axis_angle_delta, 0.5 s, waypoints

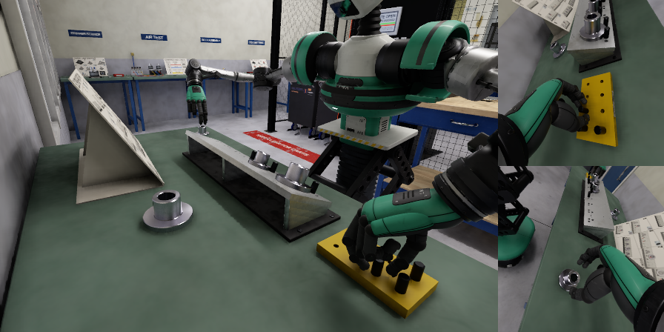R 405 -466 65, -1 0 -100, 32 95 0, 51, tips 15 14 124, 23 80 125, 7 80 125, -10 40 66, -21 39 60. L 525 395 36, 1 0 -100, -45 89 0, 20, tips 15 -29 124, 24 -64 125, 6 -64 125, -10 -40 66, -21 -39 60. Base. Camera 849 532 307, -52 -76 -38, -83 56 1

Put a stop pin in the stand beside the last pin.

right position: 0.0 0.0 0.0; gripper: 5.1; thumb: 0.0 0.0 0.0; middle: 0.0 0.0 0.0; ring: 0.0 0.0 0.0; little: 0.0 0.0 0.0
left position: 0.0 0.0 0.0; gripper: 0.4; thumb: 0.0 -0.6 0.0; index: 0.0 0.8 0.0; middle: 0.0 0.8 0.0; ring: 0.0 0.0 -0.1; little: 0.0 0.0 0.0
base: 0.0 0.0 0.0
